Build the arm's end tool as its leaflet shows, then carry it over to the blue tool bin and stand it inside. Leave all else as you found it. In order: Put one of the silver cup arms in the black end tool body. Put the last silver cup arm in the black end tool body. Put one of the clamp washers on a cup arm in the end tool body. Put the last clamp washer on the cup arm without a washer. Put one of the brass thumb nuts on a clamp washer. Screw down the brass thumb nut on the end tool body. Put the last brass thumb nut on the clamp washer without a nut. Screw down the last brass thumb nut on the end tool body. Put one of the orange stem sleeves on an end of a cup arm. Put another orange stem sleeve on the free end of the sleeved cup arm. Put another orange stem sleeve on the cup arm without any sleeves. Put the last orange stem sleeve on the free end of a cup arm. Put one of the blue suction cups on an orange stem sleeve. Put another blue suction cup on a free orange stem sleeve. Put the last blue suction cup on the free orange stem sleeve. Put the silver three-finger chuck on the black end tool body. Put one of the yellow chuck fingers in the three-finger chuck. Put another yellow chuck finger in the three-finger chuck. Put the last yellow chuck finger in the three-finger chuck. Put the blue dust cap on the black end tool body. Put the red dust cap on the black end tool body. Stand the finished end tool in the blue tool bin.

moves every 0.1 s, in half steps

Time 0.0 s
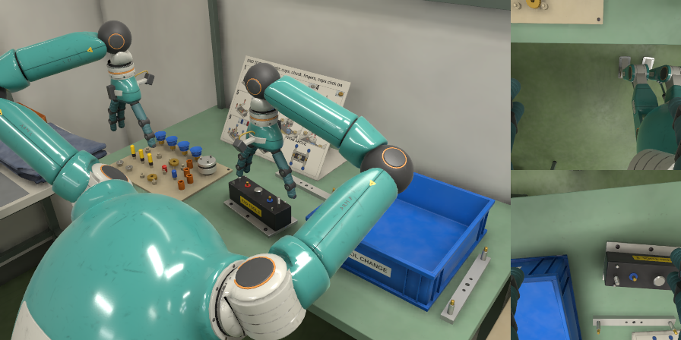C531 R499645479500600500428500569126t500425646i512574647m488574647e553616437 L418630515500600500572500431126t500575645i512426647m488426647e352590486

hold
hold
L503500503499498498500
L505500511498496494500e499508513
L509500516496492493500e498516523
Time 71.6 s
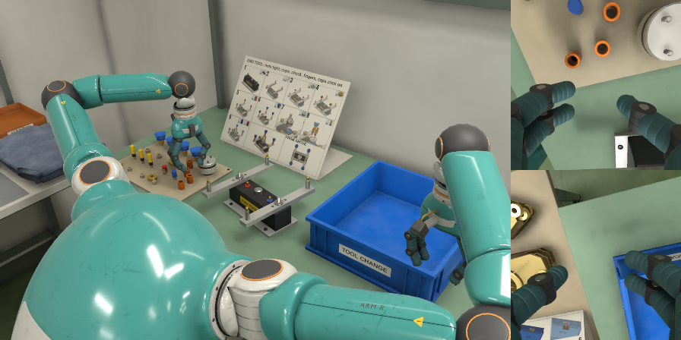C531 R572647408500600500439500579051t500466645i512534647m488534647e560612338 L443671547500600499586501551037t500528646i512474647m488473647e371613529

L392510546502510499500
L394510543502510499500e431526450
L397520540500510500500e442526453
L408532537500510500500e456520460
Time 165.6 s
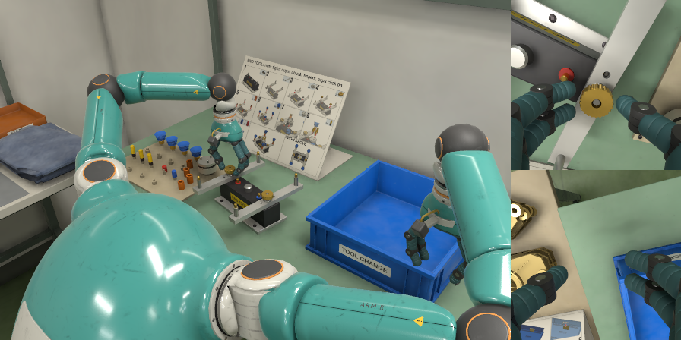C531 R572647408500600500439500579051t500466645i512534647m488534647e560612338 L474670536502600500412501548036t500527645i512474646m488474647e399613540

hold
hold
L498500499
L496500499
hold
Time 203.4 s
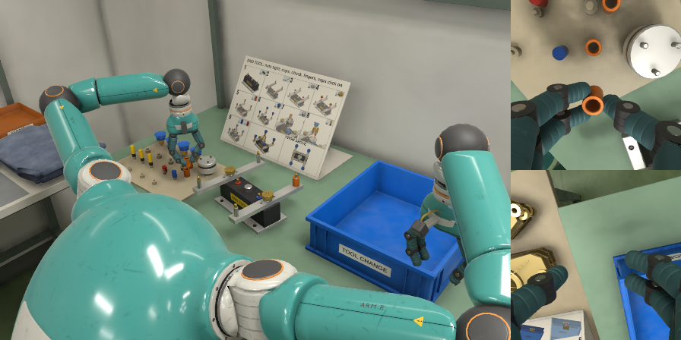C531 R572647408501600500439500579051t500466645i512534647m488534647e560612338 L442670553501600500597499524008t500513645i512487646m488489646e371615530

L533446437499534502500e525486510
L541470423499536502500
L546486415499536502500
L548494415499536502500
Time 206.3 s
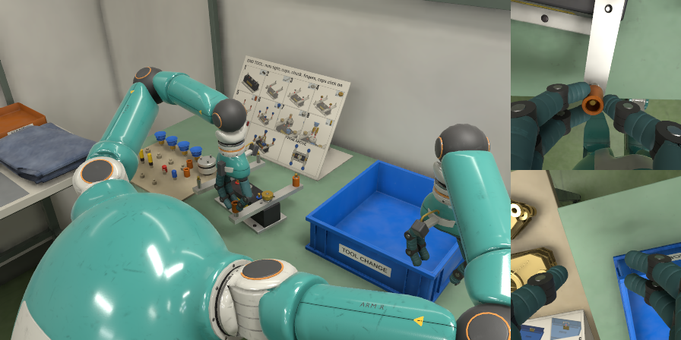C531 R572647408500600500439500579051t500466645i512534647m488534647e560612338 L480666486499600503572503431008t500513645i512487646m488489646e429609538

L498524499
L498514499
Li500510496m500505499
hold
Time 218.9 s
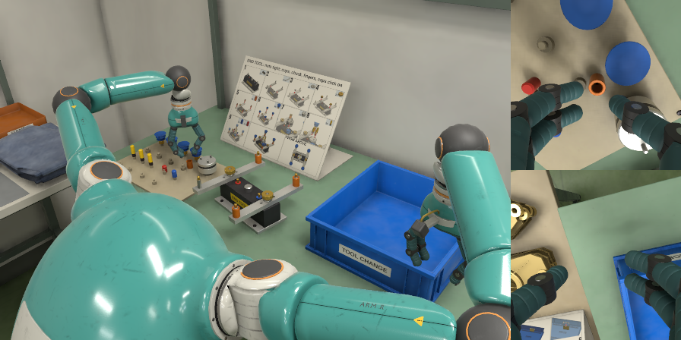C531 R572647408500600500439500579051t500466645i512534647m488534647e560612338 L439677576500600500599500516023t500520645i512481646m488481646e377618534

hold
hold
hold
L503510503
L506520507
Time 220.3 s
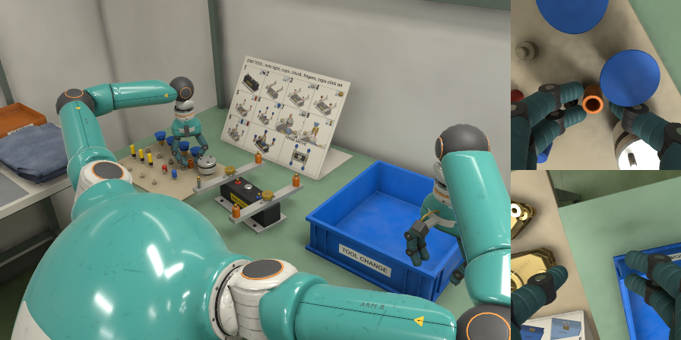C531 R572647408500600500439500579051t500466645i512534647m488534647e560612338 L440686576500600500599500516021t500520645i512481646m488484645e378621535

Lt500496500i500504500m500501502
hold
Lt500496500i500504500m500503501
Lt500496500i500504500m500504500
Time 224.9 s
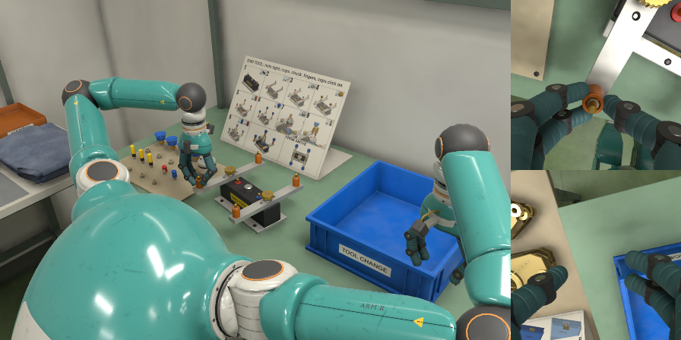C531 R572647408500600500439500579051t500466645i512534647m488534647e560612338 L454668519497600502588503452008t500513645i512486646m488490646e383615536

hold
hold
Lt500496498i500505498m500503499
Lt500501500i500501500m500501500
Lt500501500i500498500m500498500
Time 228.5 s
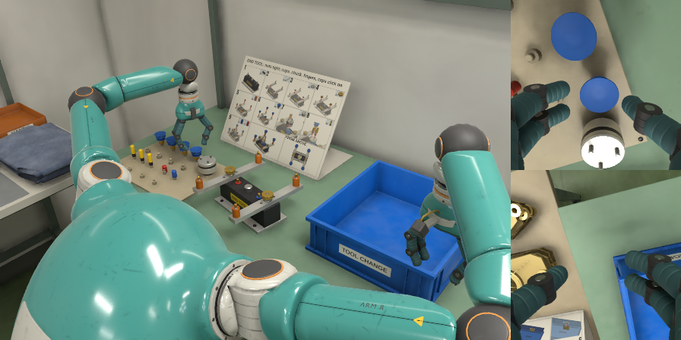C531 R572647408501600500439500579051t500466645i512534647m488534647e560612338 L443676585500600500592500540046t500532645i512469646m488469646e385621538

L500500500
hold
L500500500
L502504499
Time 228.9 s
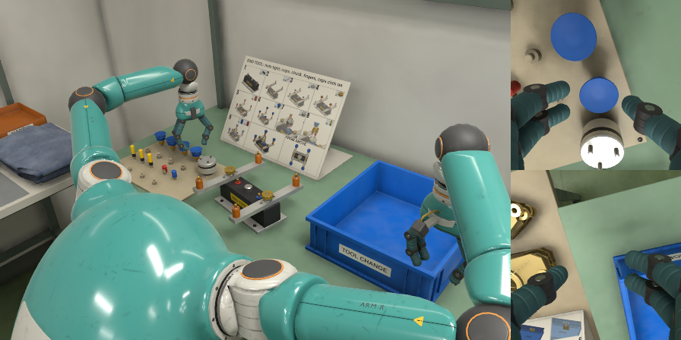C531 R572647408500600500439500579051t500466645i512534647m488534647e560612338 L443676585500600500592500540046t500532645i512469646m488469646e385621538

L504514499e502496499
L506524498
L504530501
L502532501
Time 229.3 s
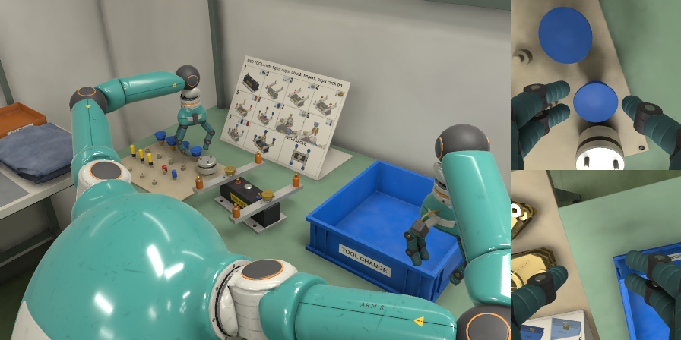C531 R572647408500600500439500579051t500466645i512534647m488534647e560612338 L444681585500600500592500540046t500532645i512469646m488469646e386621538

L502524499
L502512499
hold
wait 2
Lt500496500i500505500m500504500
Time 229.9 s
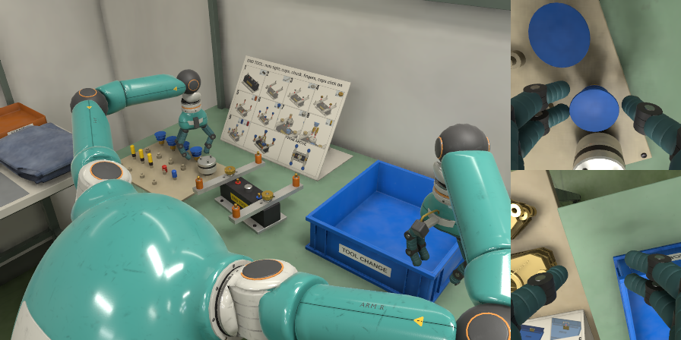C531 R572647408500600500439500579051t500466645i512534647m488534647e560612338 L444684585500600500592500540046t500532645i512469646m488469646e386622538

hold
Lt500496500i500505500m500504500
Lt500496500i500505500m500504500
Lt500496500i500505500m500504500
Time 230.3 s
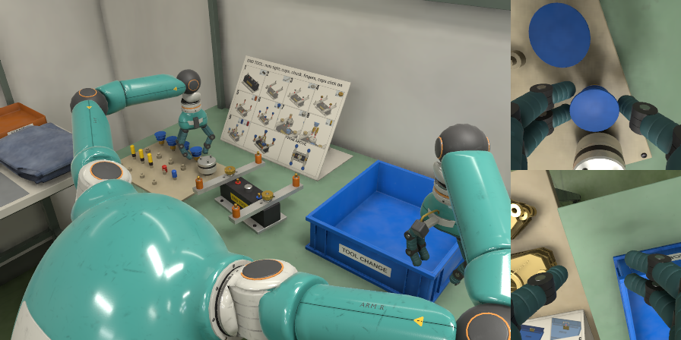C531 R572647408500600500439500579051t500466645i512534647m488534647e560612338 L444684585500600500592500540036t500527645i512475646m488473646e386622538

Lt500496500i500504500m500504500
Lt500496500i500504500m500504500
Lt500496500i500504500m500504500
Lt500496500i500504500m500504500
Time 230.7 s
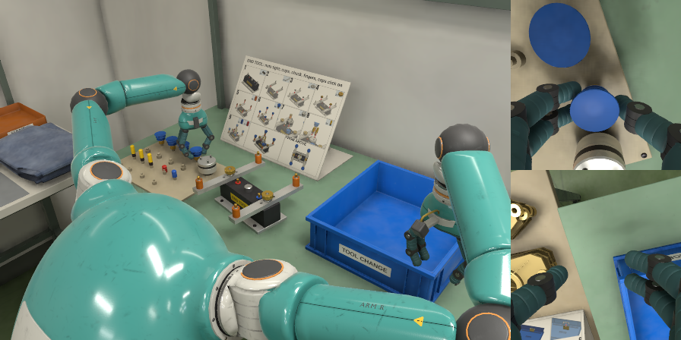C531 R572647408500600500439500579051t500466645i512534647m488534647e560612338 L444684585500600500592500540027t500523645i512479646m488478646e386622538

Lt500501500i500499500m500504500
Li500499500m500504500
Lt500496499i500503499m500501500
Lt500489497i500508498m500504499
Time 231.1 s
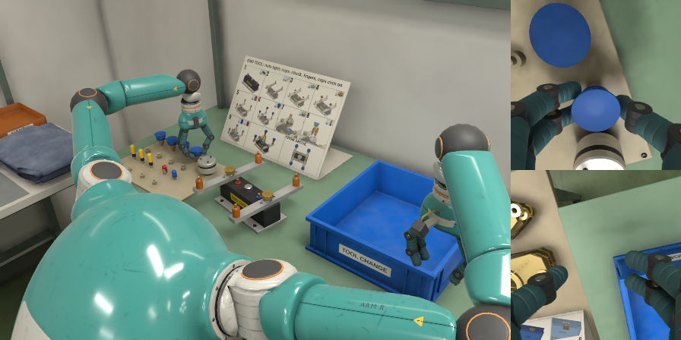C531 R572647408500600500439500579051t500466645i512534647m488534647e560612338 L444684585500600500592500540026t500523645i512480647m488481646e386622538

hold
Lt500490497i500508498m500506498
Lt500490496i500509497m500508497
L499498498t500489496i500510497
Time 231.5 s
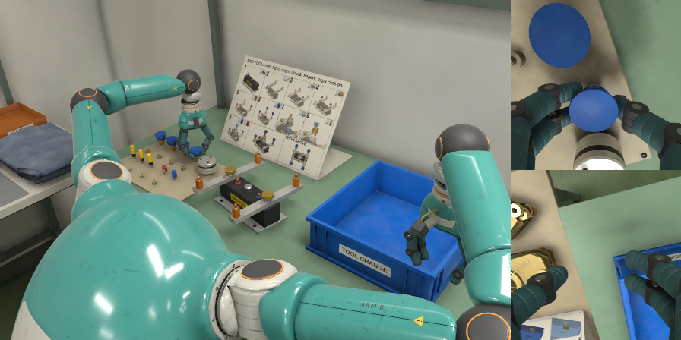C531 R572647408500600500439500579051t500466645i512534647m488534647e560612338 L444684585500600500592500540023t500520645i512481646m488481646e386622538

L499496498m500508497
L501484498t500488496i500511497m500509497
L502470499
L505450497
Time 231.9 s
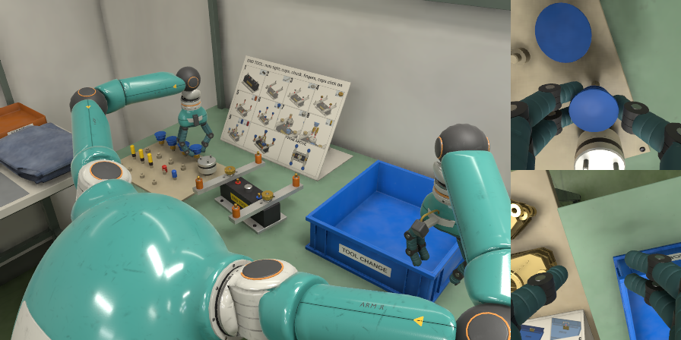C531 R572647408500600500439500579051t500466645i512534647m488534647e560612338 L444680585500600500592500540022t500520645i512481647m488481646e386621538

L511424493500504500500
L529422476500510500500t500487496i500511496
L557440450500518500500i500512496m500510497
L578464429501524502500t500486495
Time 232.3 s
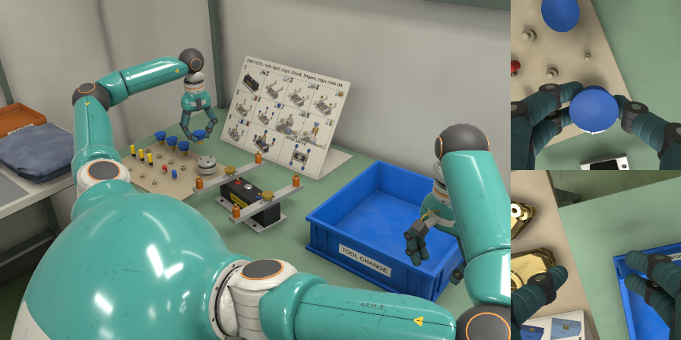C531 R572647408501600500439501579051t500466645i512534647m488534647e560612338 L451666579500600500594500533022t500520645i512481647m488481646e389618539

L585482423501528502500i500513496m500511497e546490510
L587492423498528501500t500485494m500511496e550490509
L589494422498526501500
L588490420500526500500
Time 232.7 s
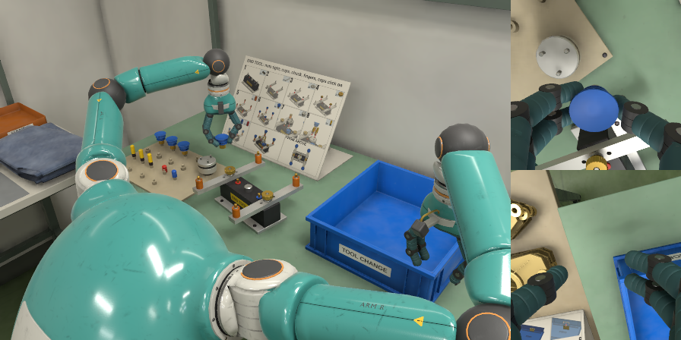C531 R572647408501600500439501579051t500466645i512534647m488534647e560612338 L468663564499600500599501515022t500520645i512481647m488481646e400616541

L590488418500526500500
L589486416498526501500
L590486418498526501500e584490496
L588488420500526500500e587490491
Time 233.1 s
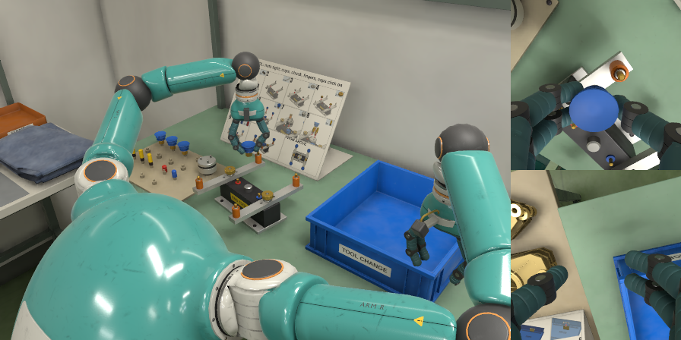C531 R572647408501600500439501579051t500466645i512534647m488534647e560612338 L490660544498600500600502493022t500520645i512481647m488481646e417615541

L588486420500526500500e589488484
L586488421500526500500
L581494424500526500500
L572494435500522500500
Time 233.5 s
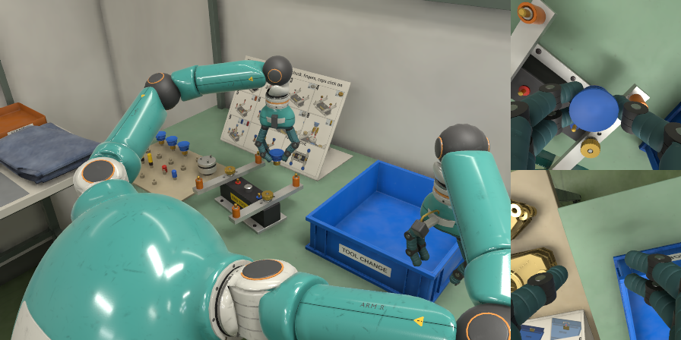C531 R572647408500600500439501579051t500466645i512534647m488534647e560612338 L509658527498600501596502473022t500520645i512481647m488481646e437613537

L555494450500516500500
L536494465499512498500
L520496480
L510498491
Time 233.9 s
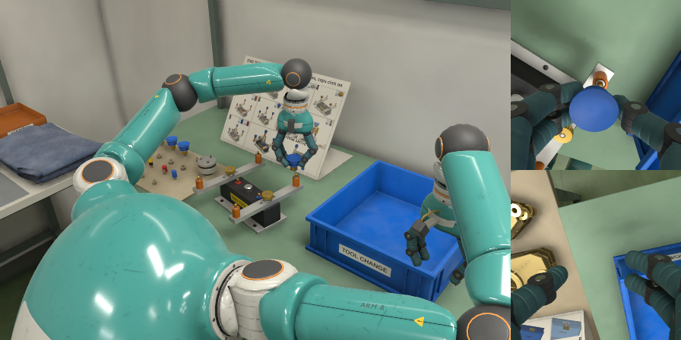C531 R572647408500600500439501579051t500466645i512534647m488534647e560612338 L517656519498600501594502465022t500520645i512481647m488481646e447613533

hold
L502500499500502500500
hold
hold
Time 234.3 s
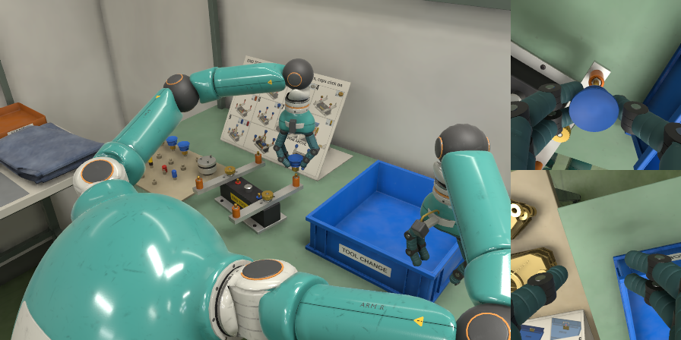C531 R572647408500600500439500579051t500466645i512534647m488534647e560612338 L518656518498600501593502464022t500520645i512481647m488481646e448613533

L500504500
L501512502
L502518501
L502520501
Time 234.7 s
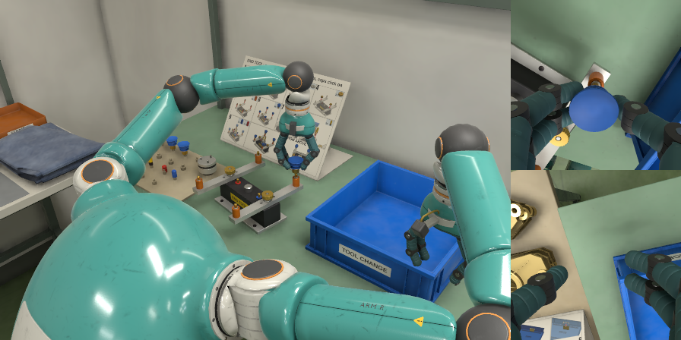C531 R572647408500600500439500579051t500466645i512534647m488534647e560612338 L518659518498600501593502464022t500520645i512481647m488481646e448614533

L500522500
L500520500
L500518500
L499514498
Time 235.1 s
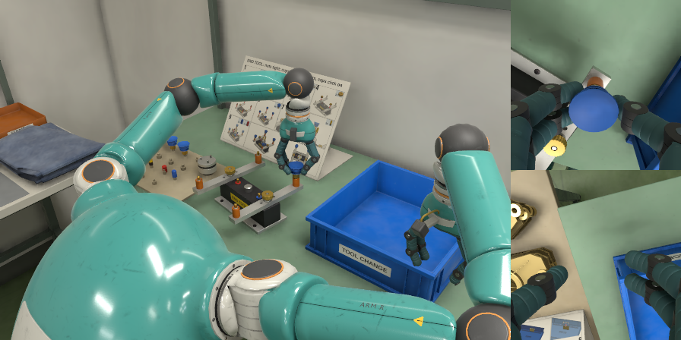C531 R572647408501600500439500579051t500466645i512534647m488534647e560612338 L519662519499600501593502464021t500520645i512481647m488481646e447616534

L498514499500500500500
hold
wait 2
L500500500500500500500
hold
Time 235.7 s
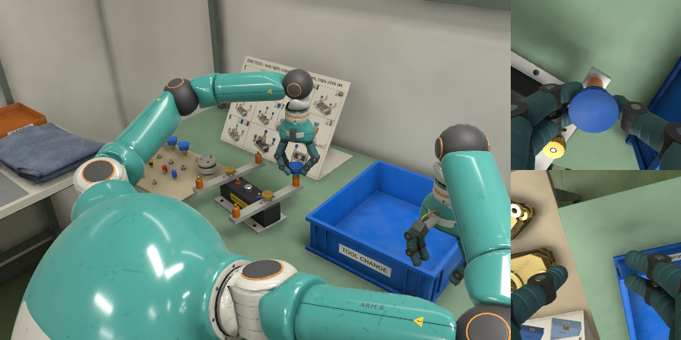C531 R572647408500600500439500579051t500466645i512534647m488534647e560612338 L519663519499600502593501464021t500520645i512481647m488482646e447616534

hold
hold
L500500500
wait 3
Lt500489496i500509497m500508498
Lt500497499i500503499m500502499
Lt500501500i500499500m500499500
Lt500502500i500498500m500498500
Lt500503500i500497500m500497500
Lt500504500i500495500m500496500
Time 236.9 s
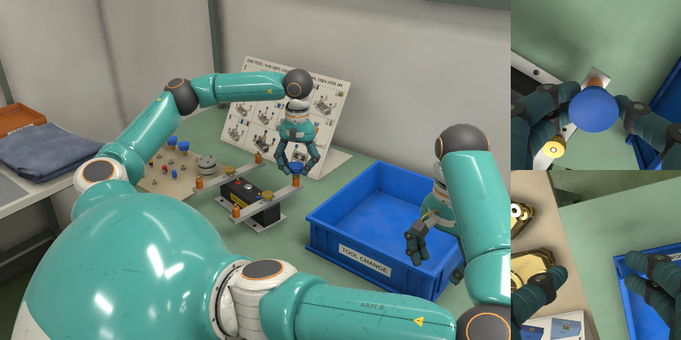C531 R572647408500600500439500579051t500466645i512534647m488534647e560612338 L519662519499600502593501464026t500522645i512479647m488479646e447616534

Lt500509500i500490499m500491500
Li500492500
Lt500506500m500494500
hold
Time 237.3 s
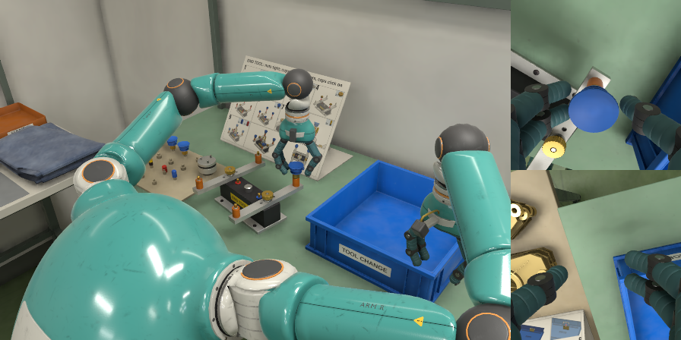C531 R572647408500600500439500579051t500466645i512534647m488534647e560612338 L519663518499600502593501464043t500530645i512470647m488471646e447616534

hold
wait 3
L500498500
L499488498
L496472499
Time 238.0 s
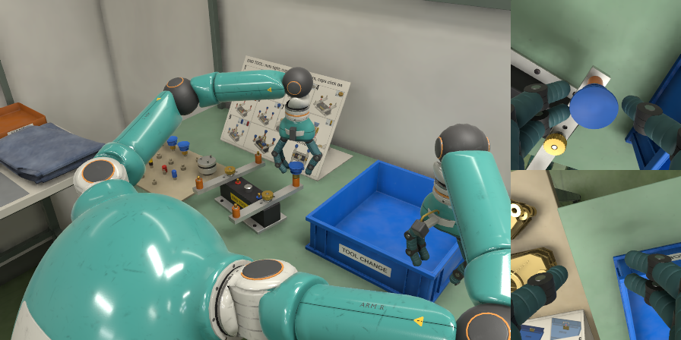C531 R572647408500600500439500579051t500466645i512534647m488534647e560612338 L518661518499600502593501464046t500532645i512469647m488469646e447615534

L489444505499496502500
L476428519498490501500e480456495
L448458547500482500500e443462511
L423500575500472500500e417490529
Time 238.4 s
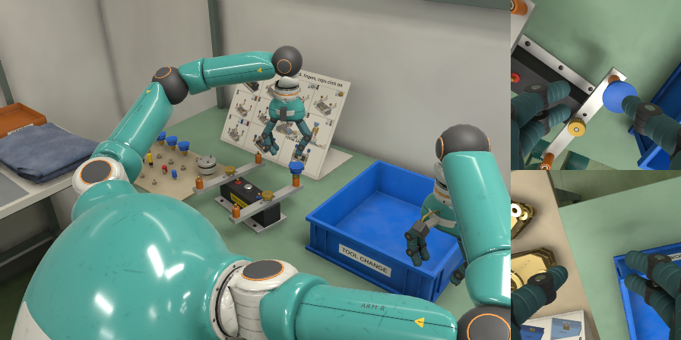C531 R572647408500600500439500579051t500466645i512534647m488534647e560612338 L513650523499600501596502471046t500532645i512469647m488469646e441608534

L411524584498468501500e405512534
L408532583498468501500e402516528
L411530578500470500500
L413526577500470500500
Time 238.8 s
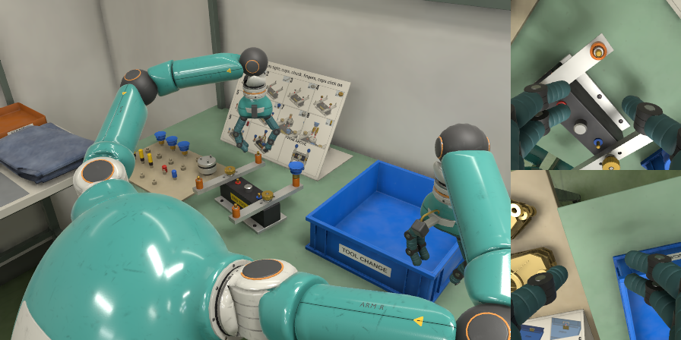C531 R572647408500600500439500579051t500466645i512534647m488534647e560612338 L493656541499600500600501495046t500532645i512469647m488469646e420611540

L412528580500468500500
L410530582500468500500
L410532580500468500500
L409534578500470500500
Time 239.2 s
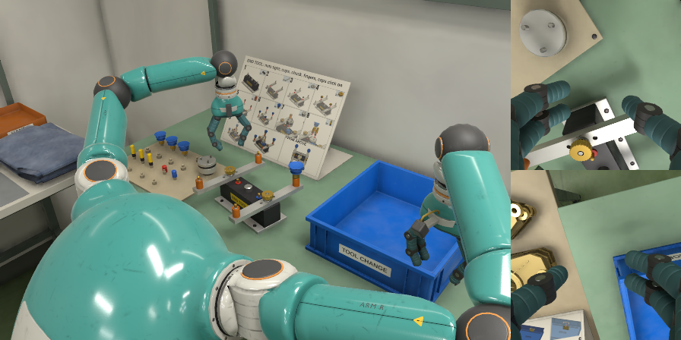C531 R572647408500600500439500579051t500466645i512534647m488534647e560612338 L471664561500600499598501522046t500532645i512469647m488469646e402615541

L409534578500470500500
L411534578500468500500
L412532580500468500500
L412530580500470500500
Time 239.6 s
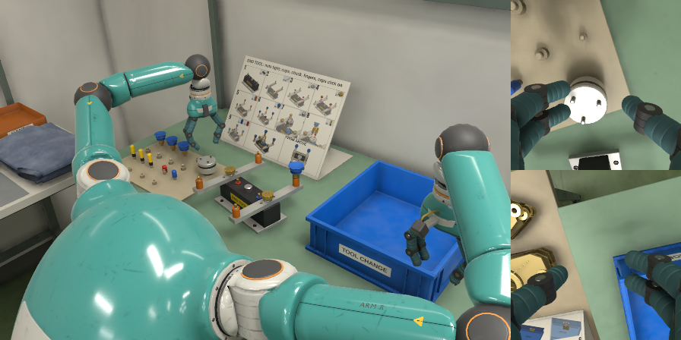C531 R572647408500600500439500579051t500466645i512534647m488534647e560612338 L451671578500600499590501544046t500532645i512469647m488469646e389618539

L415528577500470500500
L421524569502472499500
L436520556502478501500
L453518542501484502500
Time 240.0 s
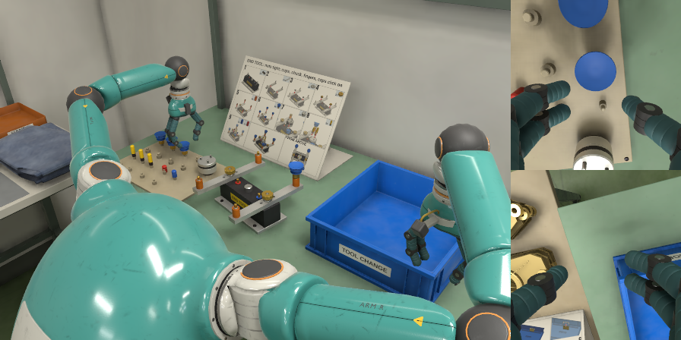C531 R572647408501600500439500579051t500466645i512534647m488534647e560612338 L435676592500600499580501560046t500532645i512469647m488469646e384620537

L474512526500490500500
L485508514
hold
hold
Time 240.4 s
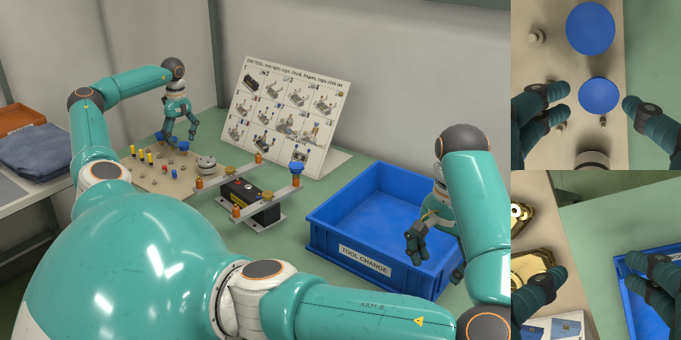C531 R572647408500600500439500579051t500466645i512534647m488534647e560612338 L432677594500600499578500562046t500532645i512469647m488469646e384621538

hold
hold
L503504503502498501500
L503510505
L503522503502500499500
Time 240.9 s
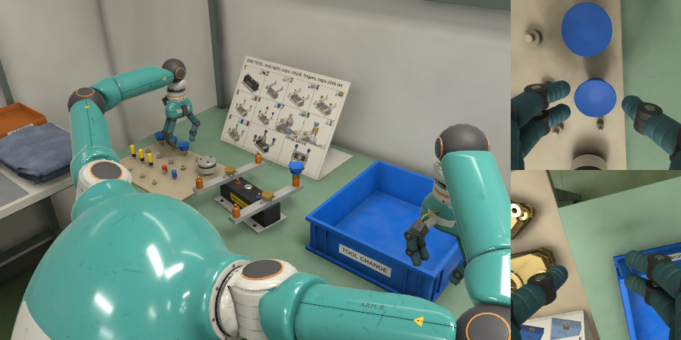C531 R572647408500600500439500579051t500466645i512534647m488534647e560612338 L433679595500600500578500563046t500532645i512469647m488469646e385621538

L501528504
L499522502
L500514500
hold
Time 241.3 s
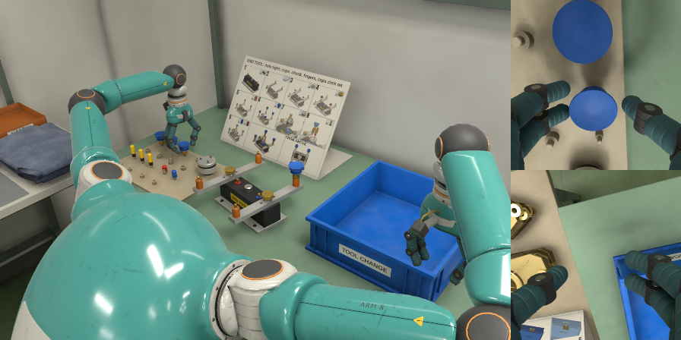C531 R572647408500600500439500579051t500466645i512534647m488534647e560612338 L433683595500600500578499563046t500532645i512469647m488469646e385622538

L500502500
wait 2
Lt500496501i500505500m500504501
hold
Lt500496500i500505500m500504500
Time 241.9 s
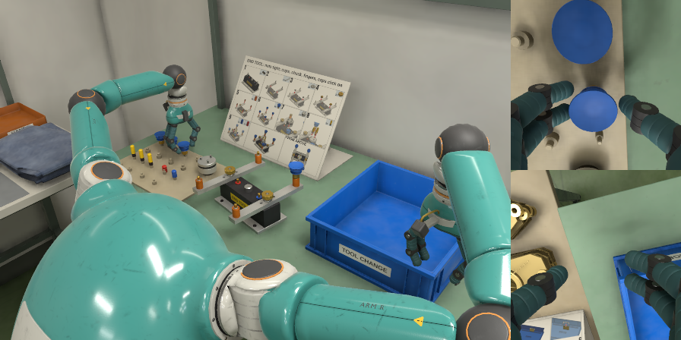C531 R572647408500600500439500579051t500466645i512534647m488534647e560612338 L433683595500600500578499563039t500529646i512473647m488472647e385622538

Lt500494500i500505500m500505500
Li500505500m500505500
Lt500495500i500505500m500505500
Lt500495500i500505500m500505500
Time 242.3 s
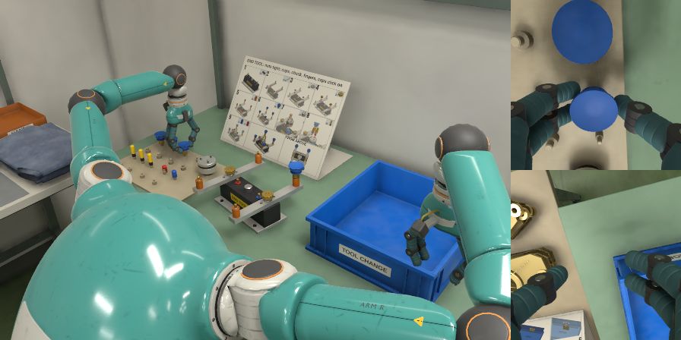C531 R572647408500600500439500579051t500466645i512534647m488534647e560612338 L433683595500600500578500563028t500523646i512479647m488478647e385622538

Lt500495500i500505500m500505500
Lt500499500i500506500m500501500
Lt500494498i500505498m500505498
Lt500488495i500508496m500509496
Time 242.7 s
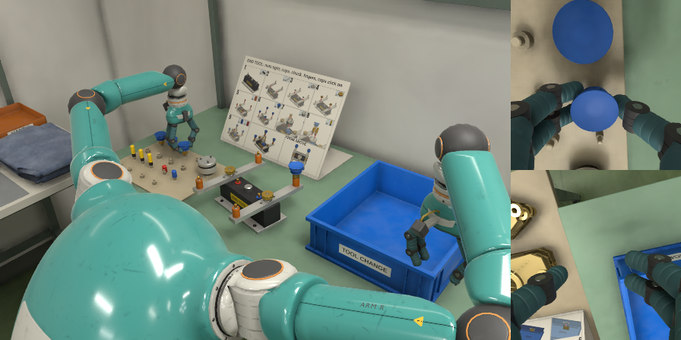C531 R572647408500600500439500579051t500466645i512534647m488534647e560612338 L433683595500600500578500563024t500522646i512481647m488479647e385622538

Lt500485494i500510496m500511496
Lt500489496i500508498m500508498
Li500508498
Lt500489496m500509497
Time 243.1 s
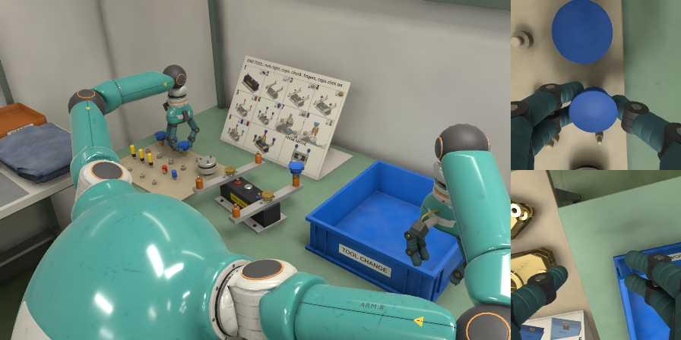C531 R572647408500600500439500579051t500466645i512534647m488534647e560612338 L433683595500600500578499563023t500520645i512481647m488479646e385622538

Li500509497
Lm500510497
Lt500488496
L500498500
L500494500i500510497m500510497e502494499
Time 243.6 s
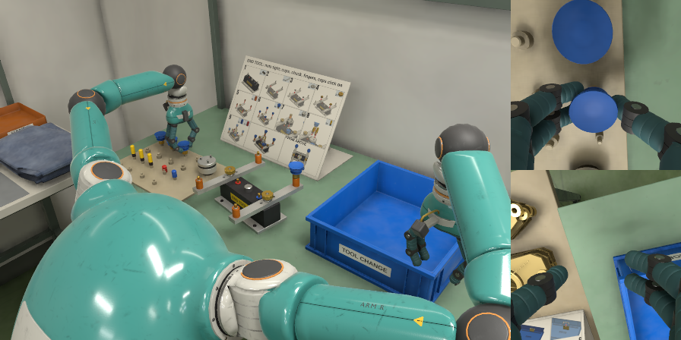C531 R572647408500600500439500579051t500466645i512534647m488534647e560612338 L433683595500600500578500563022t500520645i512481647m488480646e385622538

L500484500t500487496e501488498
L500470500t500487495i500510496
L506458490500506500500m500511496
L515446469501518502500i500511496
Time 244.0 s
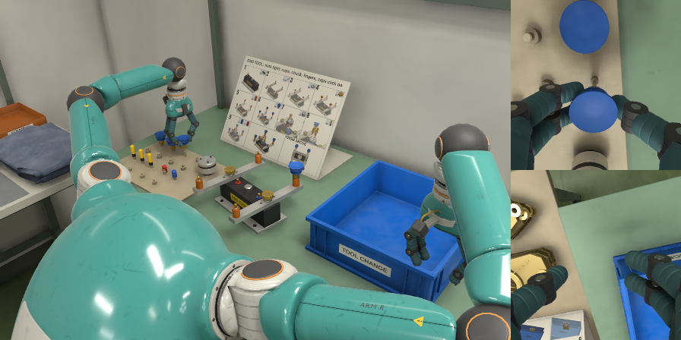C531 R572647408501600500439500579051t500466645i512534647m488534647e560612338 L434676594500600500580500560022t500520645i512482646m488480646e385620538

L528450441501530502500t500486495m500512496
L542470410498540501500
L550486391498544501500t500485494
L551490383498546501500
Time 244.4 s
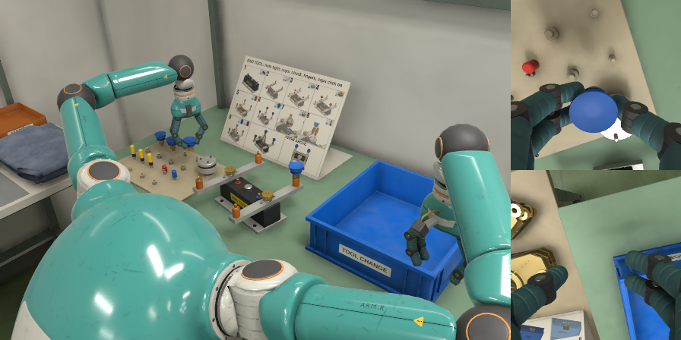C531 R572647408500600500439500579051t500466645i512534647m488534647e560612338 L443670574499600501594500534022t500520645i512482646m488480646e380617535

L551490383498546501500
L548488386498544501500
L545486391498544501500
L546484392498546501500e522488506
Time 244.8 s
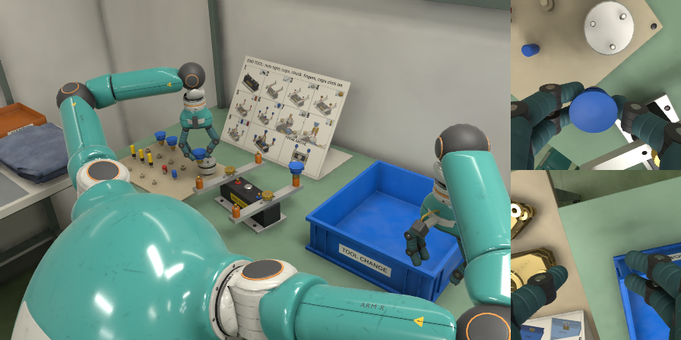C531 R572647408500600500439500579051t500466645i512534647m488534647e560612338 L453667549499600501600501500022t500520645i512482646m488480646e380616535

L548482394498546501500e532486510
L550482391498546501500e545490515
L551486391498546501500e559492517
L553486390498546501500e573490518
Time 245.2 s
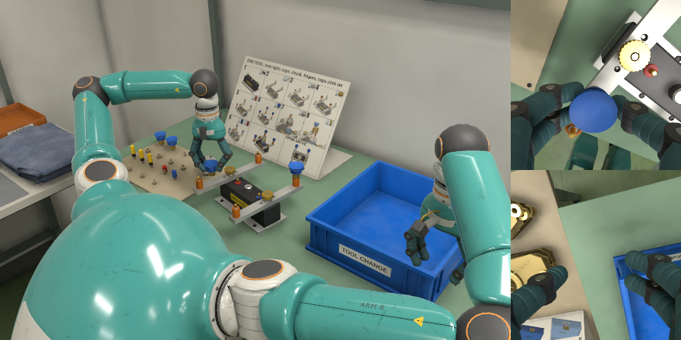C531 R572647408500600500439501579051t500466645i512534647m488534647e560612338 L464663526499600502594502466022t500520645i512482646m488480646e390613538

L553482390498544501500e585486515
L549480390498544501500e591482509
L544478393498544501500e596478501
L543480397500544500500
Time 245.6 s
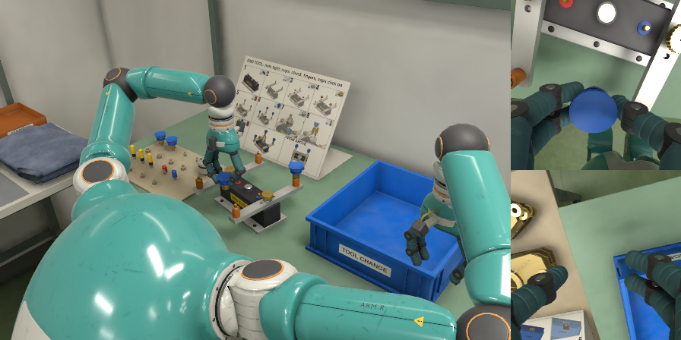C531 R572647408501600500439501579051t500466645i512534647m488534647e560612338 L473659505498600502580502440022t500520645i512482646m488480646e410609540

L537486413500538500500
L527492433498528501500
L517492454498518501500
L509494471498510501500
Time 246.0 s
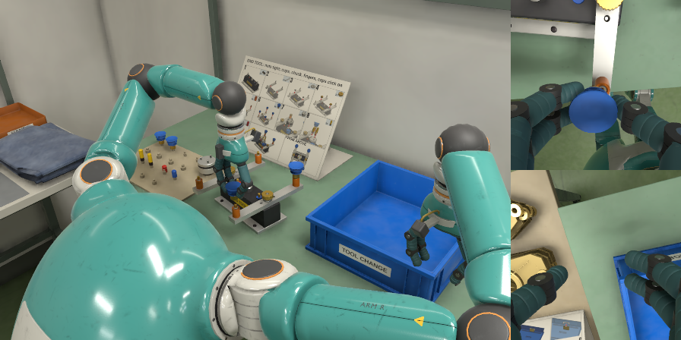C531 R572647408500600500439501579051t500466645i512534647m488534647e560612338 L480657488498600502563503423022t500520645i512482646m488480646e426607538

L504496484500506500500
L502498493
hold
hold
hold
